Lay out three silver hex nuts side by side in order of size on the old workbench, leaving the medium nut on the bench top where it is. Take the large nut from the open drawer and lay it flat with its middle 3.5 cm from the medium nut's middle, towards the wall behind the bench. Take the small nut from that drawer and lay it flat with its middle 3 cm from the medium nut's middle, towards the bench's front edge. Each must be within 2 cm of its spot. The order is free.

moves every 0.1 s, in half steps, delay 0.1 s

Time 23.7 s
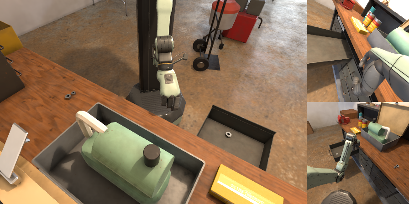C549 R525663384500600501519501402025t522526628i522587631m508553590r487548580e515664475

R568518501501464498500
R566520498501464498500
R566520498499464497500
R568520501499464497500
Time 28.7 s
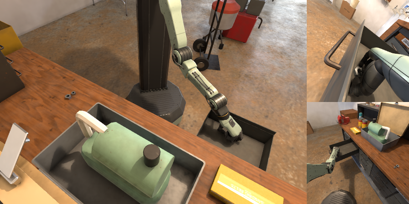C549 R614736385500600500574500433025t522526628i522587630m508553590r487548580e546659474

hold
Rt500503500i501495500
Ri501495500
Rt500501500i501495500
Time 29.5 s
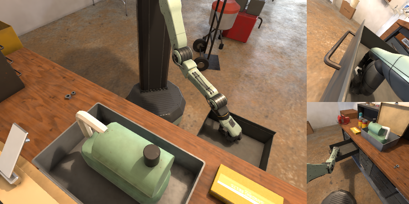C549 R614736385500600500574500433016t522530629i523579630m508553589r487548579e546659474

Ri501493497m500500496r500500496
Rt500508498i501491497m500500496r500500497
R500496500m500500496r500500497
R499490502t500508497m500500496r500501497
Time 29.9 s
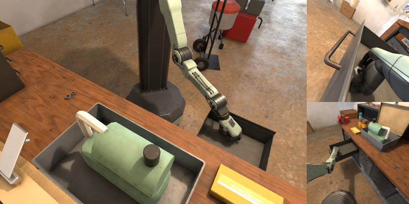C549 R614736385500600500574500433014t523533628i523578630m508553584r487549574e546659474

R500478500m500500496r500501497
R500464500
R500450500i502490496m500500497r500501497
R499442502
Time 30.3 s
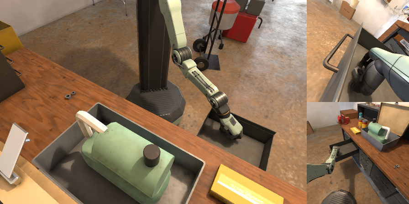C549 R614731385501600500574500433013t523533628i523578631m508553579r487550571e545660475

R500442500m500501498r500501498
R500452500
R500466500
R500484500
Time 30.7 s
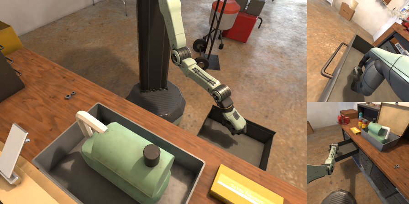C549 R614719386501600500574499432014t523533628i523578631m508554576r487551568e544661476

R501494498
hold
hold
R500486500
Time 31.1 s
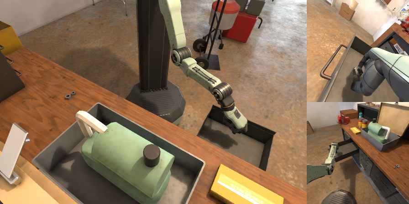C549 R614717386500600500574500433014t523533628i523578631m508554576r487551568e544661476

R498466499
R494444500
R489426500
R474416501501504503500
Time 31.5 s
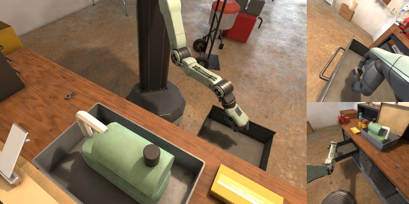C549 R613710386501600500574500433014t523533628i523578631m508554576r487551568e544661476

R456412499501508503500
R435422498502514501500
R420436497502518501500
R408450497502526501500
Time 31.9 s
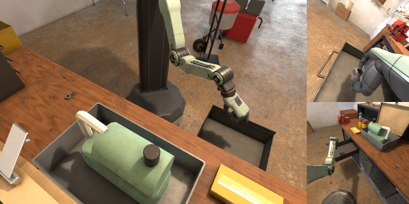C549 R604691386500600500569500428014t523533628i523578631m508554576r487551568e541662476

R403462499502532501500
R403468499502534501500
R403470499501536503500
R403472498501536503500
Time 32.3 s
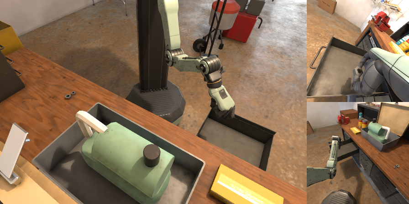C549 R583682385501600500551499414014t523533628i523578631m508554576r487551568e535665479

R403472498501536503500
R403470498502536501500
R405470498502536501500
R405472498501536503500
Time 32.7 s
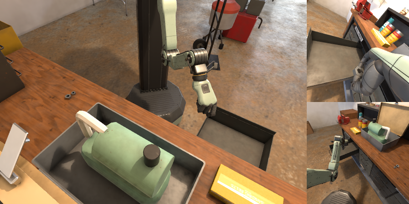C549 R565676385501600500529500404014t523533628i523578631m508554576r487551568e529666481

R403472499501536503500
R403470499501536503500
R403470498501536503500t499507498i502489495r500501499
R403472498501536503500
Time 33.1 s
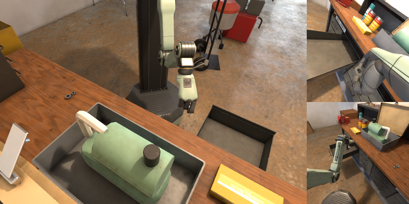C549 R541668384501600500499500400014t523533628i523578631m508554576r487551568e524666480

R403472498501538503500
R405474498501538503500
R406476501499536502500
R404478500499536502500
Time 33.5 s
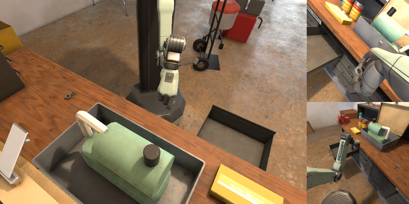C549 R520662384501600500471501404014t523533629i524578631m508554576r487552567e520665476

R403478499502536501500
R400480501502536501500
R402482501501536503500
R404482502501536503500
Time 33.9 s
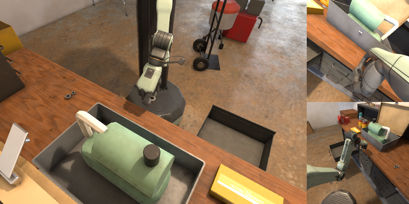C549 R498658384502600500446501416014t523533629i524578631m508554576r487552567e514662471

R404484502499536502500
R403486499499536502500
R400488501501536503500
R400488501501536503500
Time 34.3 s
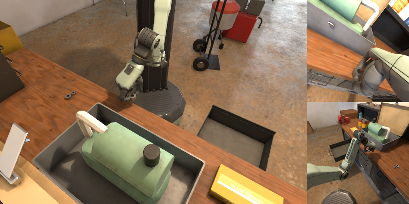C549 R477654384502600500425501434014t523533629i524578631m508554576r487552567e506659467

R402490501499536502500
R402492501499536502500
R402494501499536502500
R402496501499536502500
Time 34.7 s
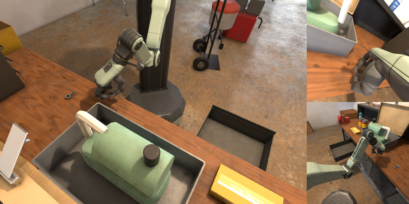C549 R454652384501600500409501458014t523533629i524578631m508554576r487552567e498653461

R402496501499536502500
R402494501499534502500
R402494501501534503500
R400494501501532503500
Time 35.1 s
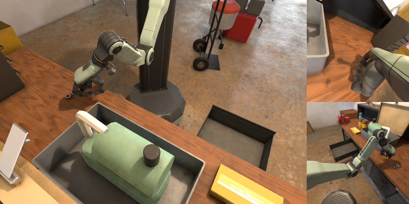C549 R432651385501600500401501484014t523533629i524578631m508554576r487552567e488646457

R397496502499526502500
R397500502499520502500
R404508502499514502500
R432528501497508501500
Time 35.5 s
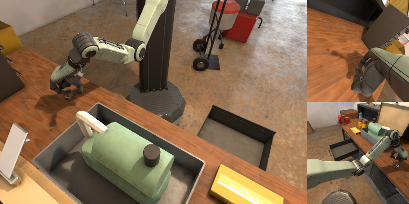C549 R412651385501600500400501503014t523533629i524578631m508554576r487552567e477636453

R460544501
R484544498499500502500
R496532499
R500518500499500502500
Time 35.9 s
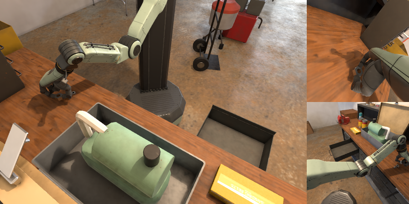C549 R398658385502600500400502509014t522533629i524578631m508554576r487552567e472634454

hold
hold
hold
hold
R500504500
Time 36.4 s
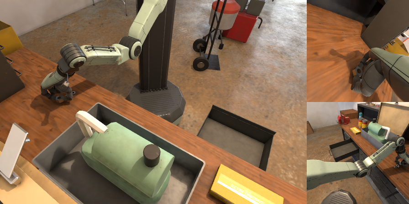C549 R398661385501600500400501509014t522533629i524578631m508554576r487552567e472635454

R499508502
R499510504
R499510502
R502510501
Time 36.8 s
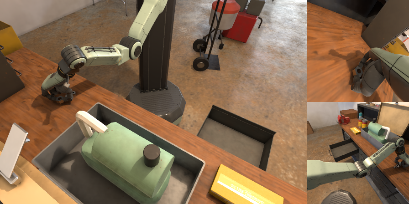C549 R398663386501600500400501509014t522533629i524578631m508554576r487552567e473636455

R502510501
R500510500
R500510500
R500510500
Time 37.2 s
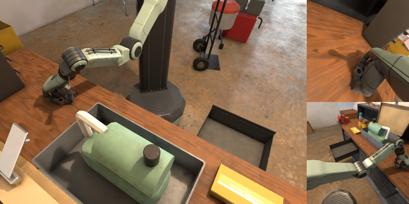C549 R398665385501600500400501509014t522533629i524578631m508554576r487552567e473637455

R500500500
hold
hold
hold
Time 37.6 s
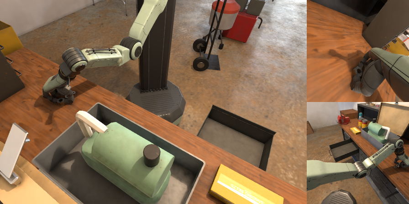C549 R398665385501600500400501509014t522533629i524578631m508554576r487552567e473637456

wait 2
Ri501490495
Rt500503499i501495498
Rt500499500i501500500
Ri500501500
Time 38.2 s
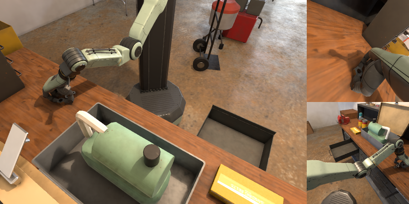C549 R398665385501600500400501509014t523533629i523578631m508554576r487552567e473637456

Rt500499500
Rt500499500i500501500
Rt500498500i500502500
Rt500494500i499506500m500500501r500499501
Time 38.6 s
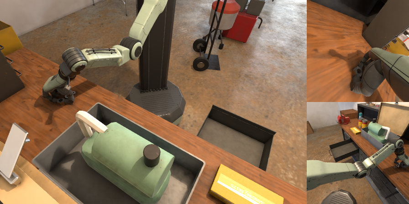C549 R398665385501600500400501509017t522531629i524580631m508554576r487552567e473637456

Rt500493500i499509499m500499506r500498506
Rt500497499i499506499m500498509r500497509
Rm500499509r500498508
R500490500t500501500i500499500m500500506r500499506
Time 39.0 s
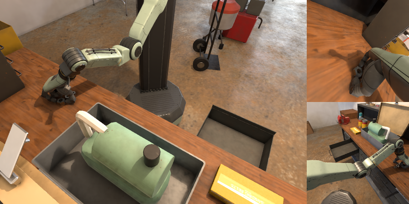C549 R398665385501600500400501509026t522525629i522588630m508552584r487549574e473637456

R500478500m500501504
R501462503r500500502
R502446505
R507434511m500500501r500500501
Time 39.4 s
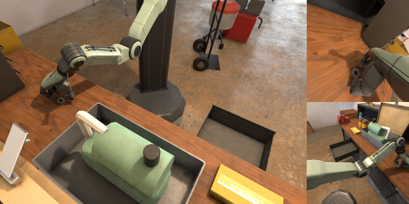C549 R398659386501600500400501509025t522526629i523587630m508553589r487548579e472636455

R515428524
R520436533
R522452533
R518468528
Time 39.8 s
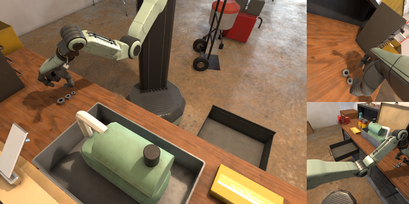C549 R401644391500600499400500508025t522526629i523587630m508553590r487548580e472634454

R514478520
R509488512
hold
hold
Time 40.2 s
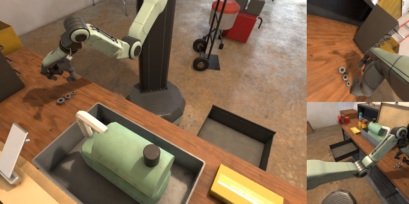C549 R404640395501600500400501509025t522526629i523587630m508553590r487548580e472635455

hold
hold
hold
hold
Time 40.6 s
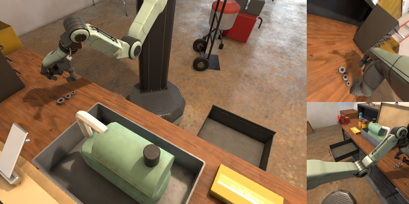C549 R404640395501600500400501509025t522526629i523587630m508553590r487548580e472635454

hold
hold
hold
hold
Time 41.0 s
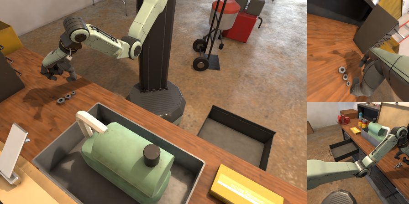C549 R404640395501600500400501509025t522526629i523587630m508553590r487548580e472635454

done
